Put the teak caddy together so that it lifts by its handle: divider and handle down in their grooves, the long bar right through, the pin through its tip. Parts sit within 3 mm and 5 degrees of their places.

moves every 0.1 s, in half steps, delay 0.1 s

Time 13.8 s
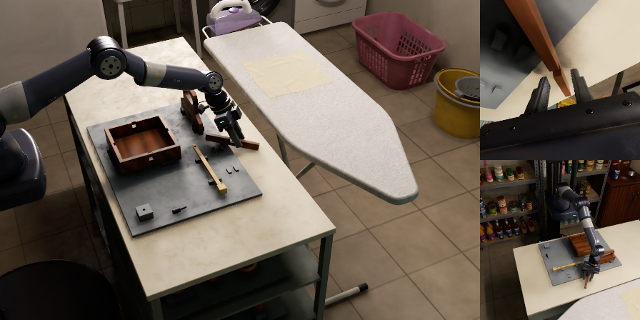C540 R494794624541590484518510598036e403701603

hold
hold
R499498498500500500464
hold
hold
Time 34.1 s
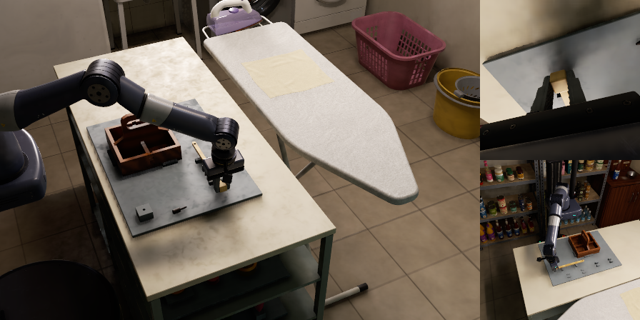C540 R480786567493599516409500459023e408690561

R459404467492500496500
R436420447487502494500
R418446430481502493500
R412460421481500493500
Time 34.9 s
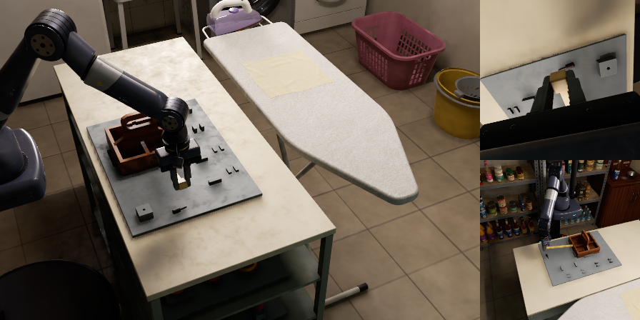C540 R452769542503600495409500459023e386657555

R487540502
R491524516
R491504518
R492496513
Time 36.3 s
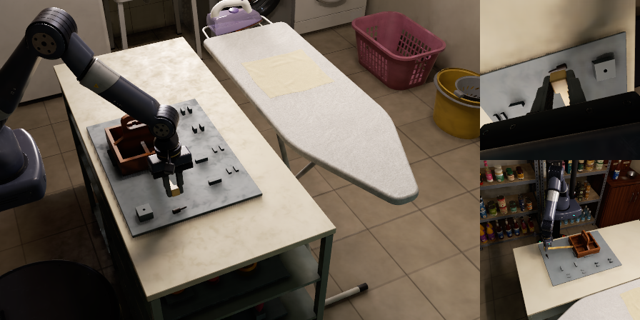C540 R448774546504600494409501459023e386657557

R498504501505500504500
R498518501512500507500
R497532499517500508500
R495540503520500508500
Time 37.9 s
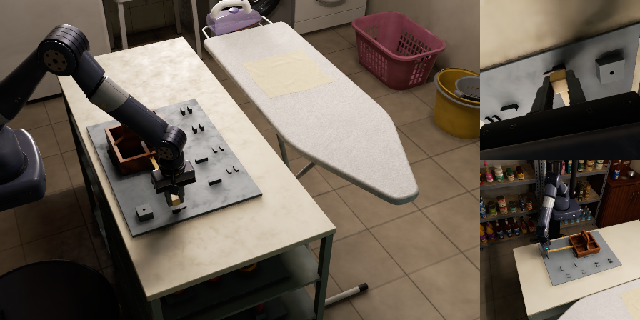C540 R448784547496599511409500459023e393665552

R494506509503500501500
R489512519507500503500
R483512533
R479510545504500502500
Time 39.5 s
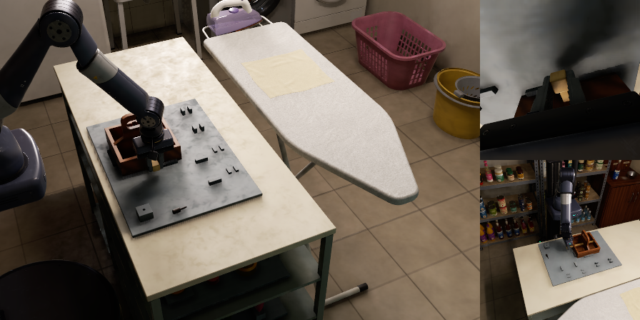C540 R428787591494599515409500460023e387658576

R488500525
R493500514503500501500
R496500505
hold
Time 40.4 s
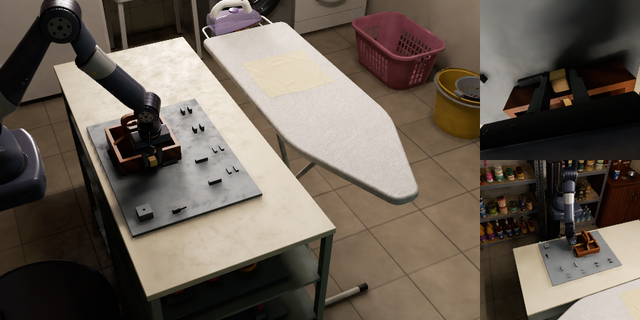C540 R426788595493599515409500460038e386658578

R499484498
R501458497
R506444484502514499500
R516448463504536499500
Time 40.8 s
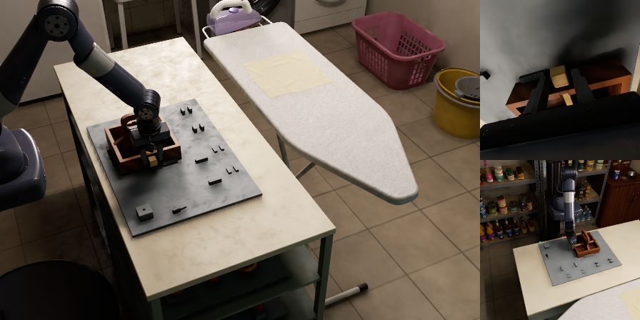C540 R427780594495599516407501463038e382653576

R523468444506548498500
R526490437505552497500
R526504437505554497500
R527510439505554497500
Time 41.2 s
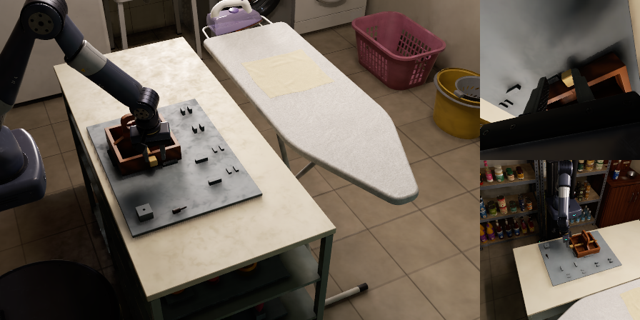C540 R432777581504598521400503501038e380651567

R527510439506554498500
R528508441506554498500
R530508440507554496500
R529508438507554496500
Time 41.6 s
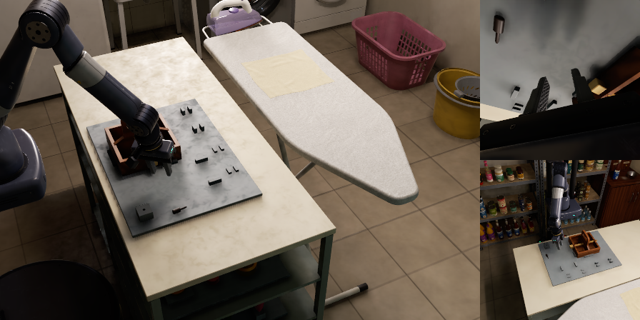C540 R439779568514596522409504542038e382653560

R527508439508552497500
R528508441508554497500
R527508444508552497500
R522506447507548496500
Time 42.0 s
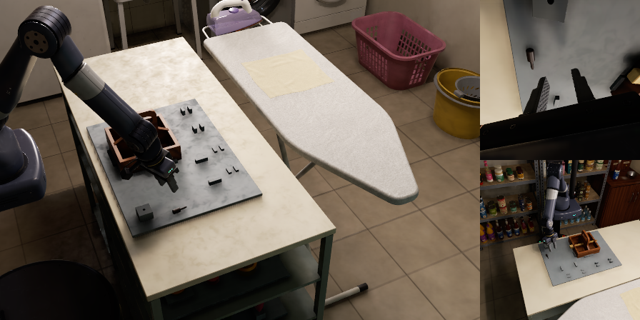C540 R444781556524595521430502571038e384656553

R517510457505538497500
R511516473502522499500
R506516487500512500500
R502508496
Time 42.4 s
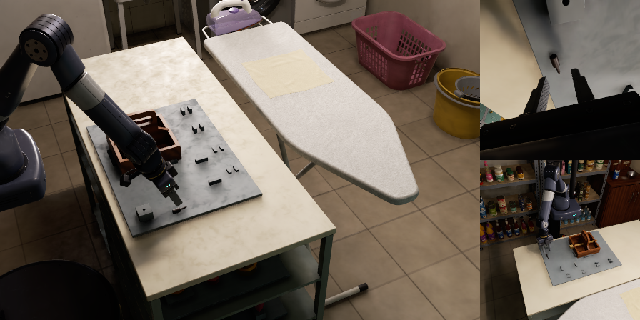C540 R448784548529594517449500586038e386658549

hold
hold
hold
R497524499500498500500
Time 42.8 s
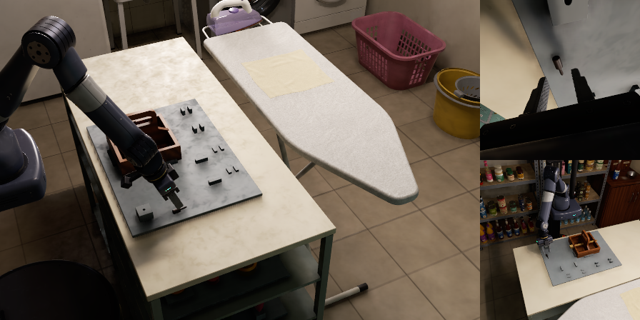C540 R448785548530594517450500587038e386658550

R498546497
R498546497
R497532499
hold
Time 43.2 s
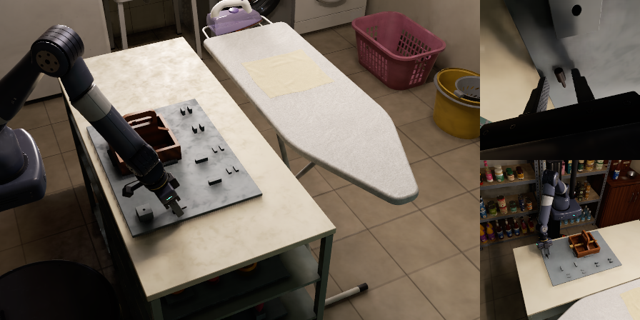C540 R448793548529594517450500586038e391664548

R498502501
hold
hold
R499500498502500499462
hold
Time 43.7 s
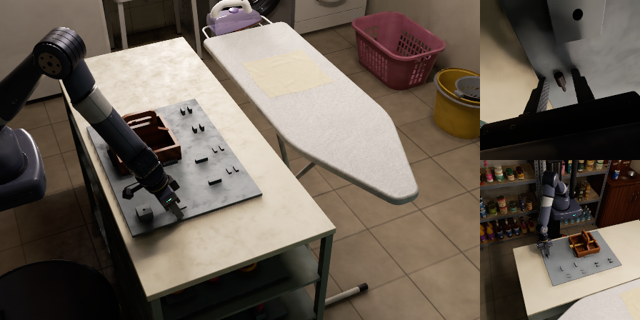C540 R448794548530594517450500586037e391665548

R498500501500500500500
hold
hold
hold
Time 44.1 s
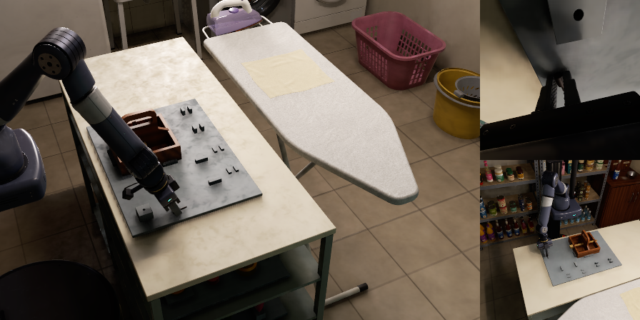C540 R448794548530594517449500586012e391665548

R498494501
R497470502500498500500
R493444512499492503500
R480438539499476513500
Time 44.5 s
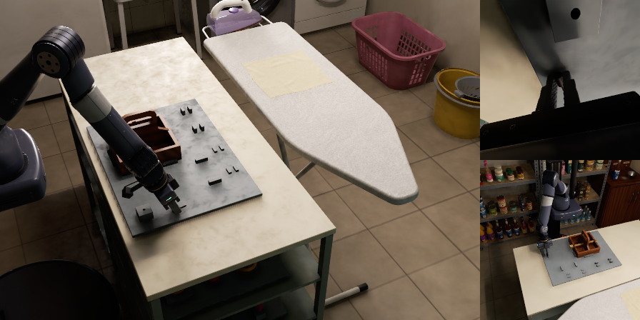C540 R448790549529594518448500586012e388660549

R468446567498460523500
R458452578499452527500
R455454578499452527500
R455454578493452526500
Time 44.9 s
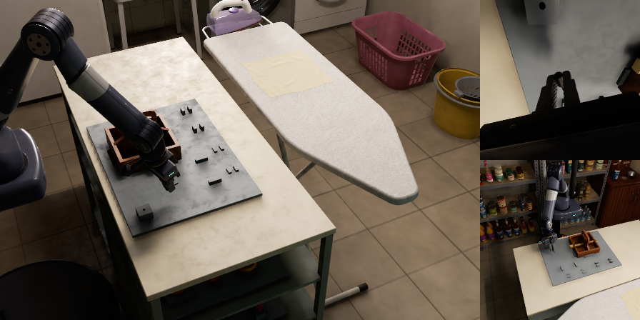C540 R440778563508597522426491567012e383654558

R454454579487452528500
R454454576483456525500
R455456573481456525500
R456454572477456523500
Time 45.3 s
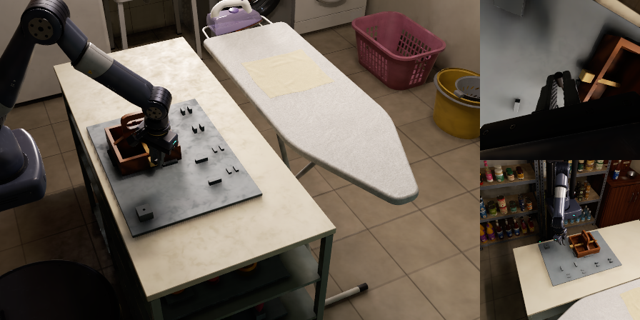C540 R431768579483598510410481540012e380651571

R459452573473458520500
R459452573468460517500
R460454570463462513500
R463452568462462508500
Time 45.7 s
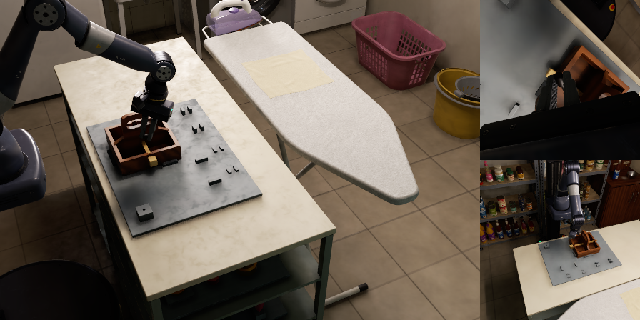C540 R421756597471592475405473513012e376651587

R465452566461462507500
R466450568460464500500
R469450569460468493500
R470450568459468489500
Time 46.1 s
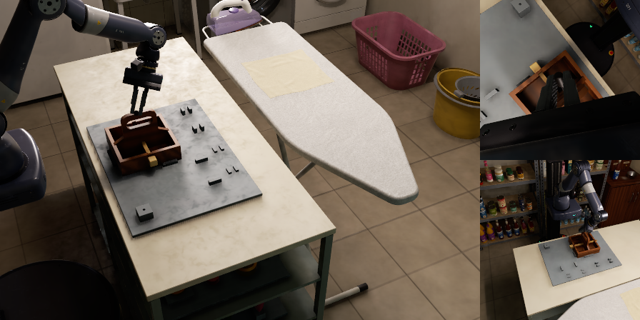C540 R415747611480582446404474497012e369653603

R471450569460466486500
R473448571461468480500
R474448573463470474500
R475452571467470469500
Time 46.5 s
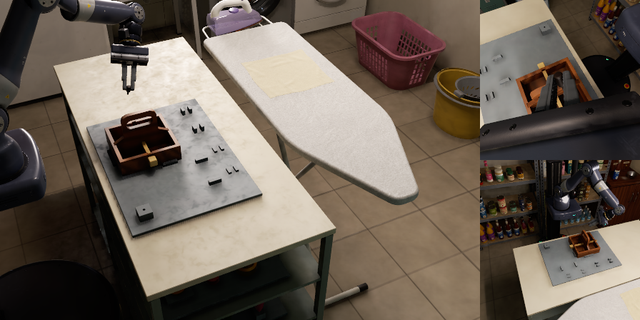C540 R408734629510559420404485477012e360656617

R479460569469472468500
R482498560472476473500
R484544549477480477500
R492584527488488486500
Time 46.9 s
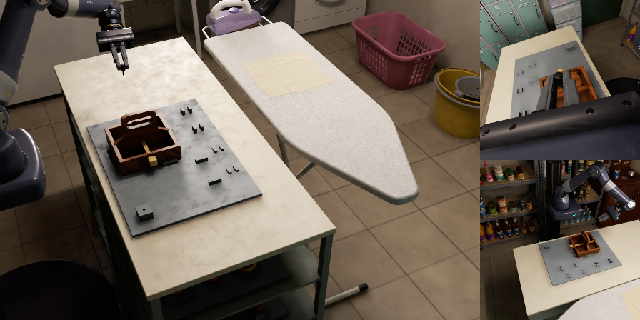C540 R404732642534539414407498463012e353665630

R499608506
R501618497
R501618497
R499604498
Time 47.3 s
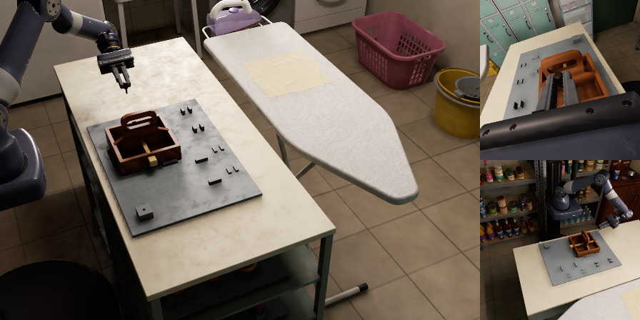C540 R404756645538534414409500459012e356680639

R498584497500500500500
R499558496
R501536494
R503522493
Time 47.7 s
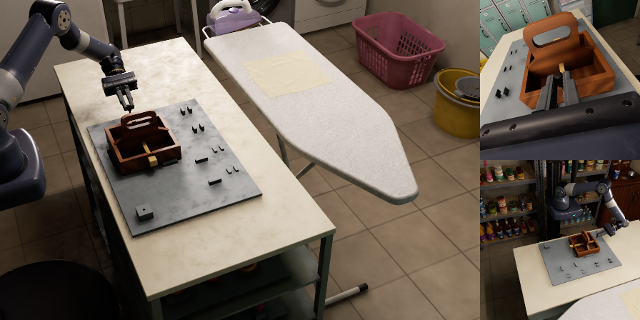C540 R404772644538534414409500460012e358690643

R503516493
R501510494
R501502497
hold
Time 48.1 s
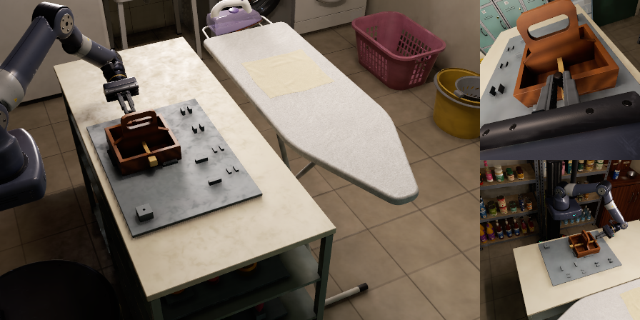C540 R404776644538534414409500459012e359692644

hold
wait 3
R499498496
hold
hold
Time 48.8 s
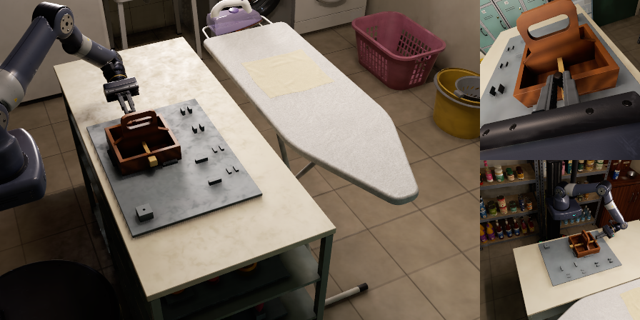C540 R404776643538534414409500459012e359691644

hold
R501500497
R502504499
R501506497
R499506496
R499502498
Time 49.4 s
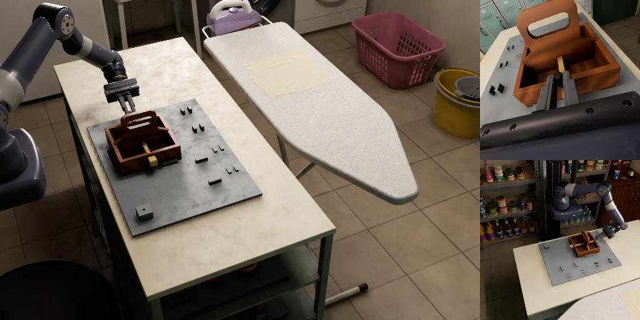C540 R404777643538534414409500459012e359692644

hold
R498500501
hold
R496500501
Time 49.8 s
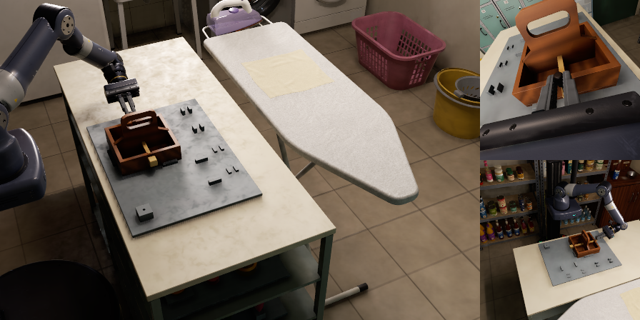C540 R404777644538534414409500459012e359693644

R496500501
R499504498
R498510497500500500500
hold
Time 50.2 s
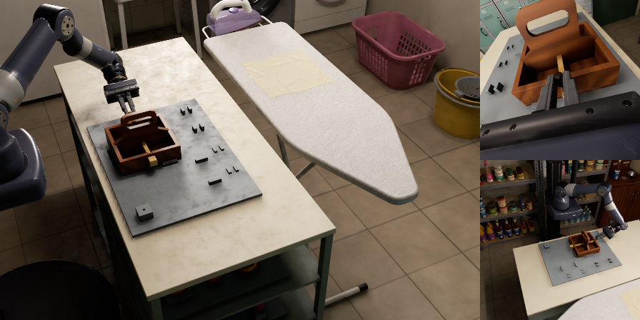C540 R404778644538534414409500459012e359694645

hold
hold
R499504498
R499512498
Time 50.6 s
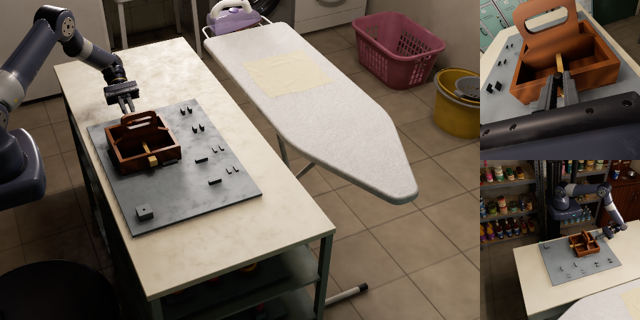C540 R404779644538534414409500459012e359695645

R499516498
R499514498
R499508498
R499504498
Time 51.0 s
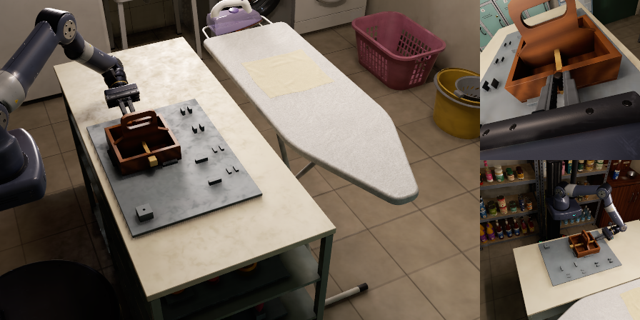C540 R404782644538534414409500459012e359697645

hold
hold
R499502498501500502524
hold
hold
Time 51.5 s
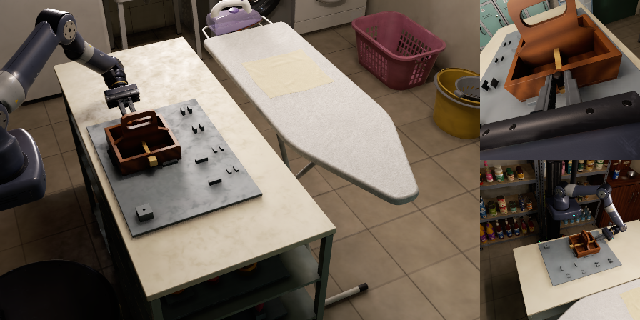C540 R404783644538534414409500459025e359697646

hold
hold
hold
R494494509
R484486527
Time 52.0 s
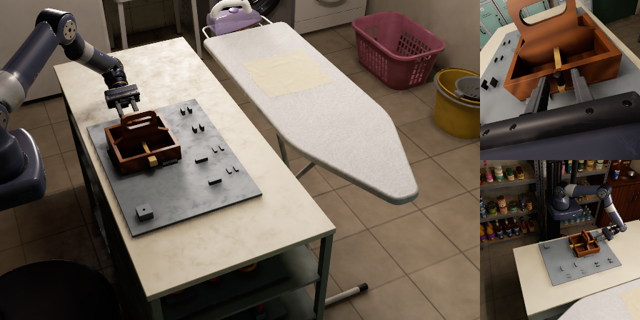C540 R404782644538534414409500460036e359697646

R483462535
R487428528
R491408516
R495404503
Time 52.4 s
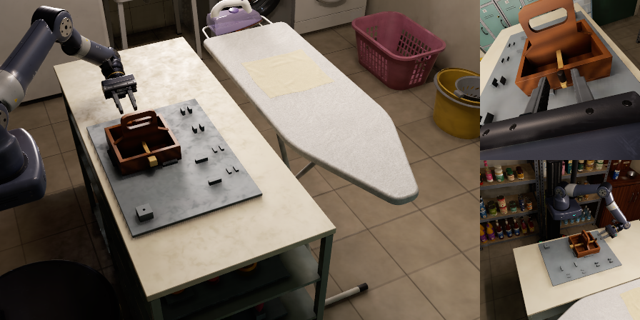C540 R401771651538534414409500459036e355690645

R499418498
R499442496
R499464498499500498500
R499484498
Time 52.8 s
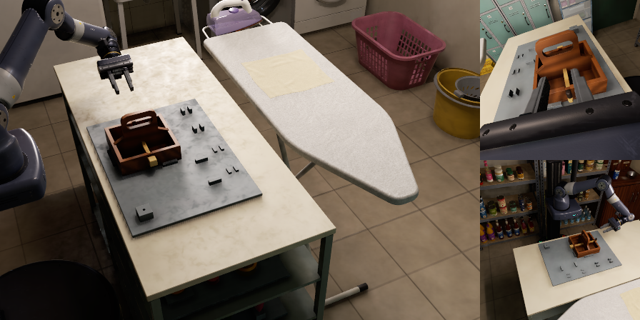C540 R401756651538534414409500459036e353681641

hold
hold
hold
hold
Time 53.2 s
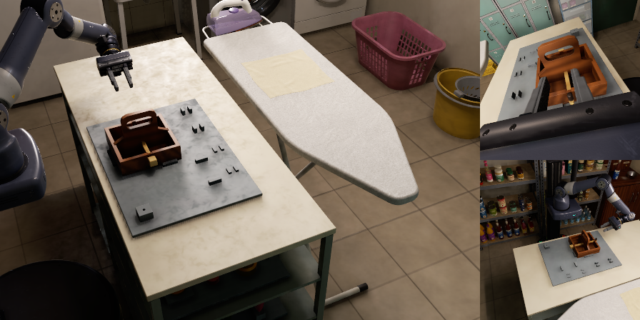C540 R401755651538534414409500459036e353681641

hold
hold
hold
hold
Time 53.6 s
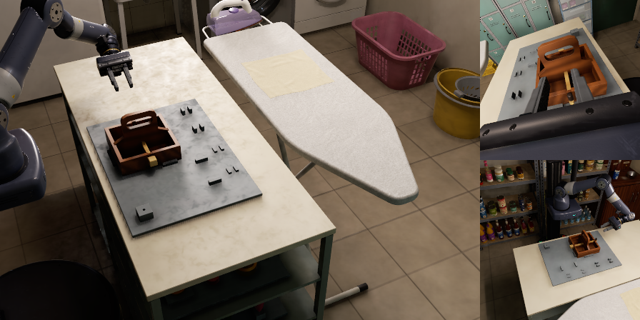C540 R401755651538534414409500459036e353681641

hold
hold
hold
hold
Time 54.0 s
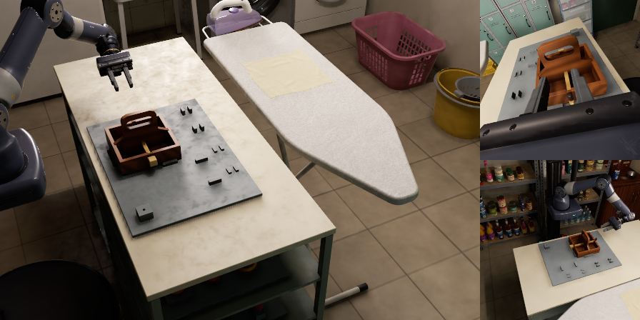C540 R401755651538534414409500459036e353681641

done
